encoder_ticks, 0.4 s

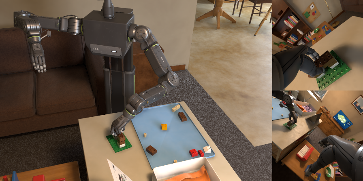R joints 117 75 -99 126 -84 64 -164, 440 -225 358, 0 0 -100, 80 60 0, 81, tips 13 -10 103, 18 89 104, 3 90 105, -11 90 102, -24 88 86. L joints 24 40 -29 97 61 -64 -24, 515 202 66, -1 -1 -100, -66 75 0, 26, tips 13 -20 104, 19 -59 105, 5 -58 105, -8 -34 51, -17 -32 46. Torso joints 770. Base. Camera 1500 554 1054, -80 -21 -57, -26 96 1
3374,2904,925,3479,1090,2773,178,81,13,-10,103,18,89,104,3,90,105,-11,90,102,-24,88,86,2316,2505,1718,3151,2741,1315,1776,26,13,-20,104,19,-59,105,5,-58,105,-8,-34,51,-17,-32,46,770,0,0,2048

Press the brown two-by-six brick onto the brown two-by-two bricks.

3374,2904,925,3479,1090,2773,178,81,13,-10,103,18,89,104,3,89,105,-11,90,102,-24,88,86,2320,2501,1716,3144,2739,1316,1775,11,16,-51,92,18,-42,100,5,-42,98,-8,-34,51,-16,-32,45,770,0,0,2048
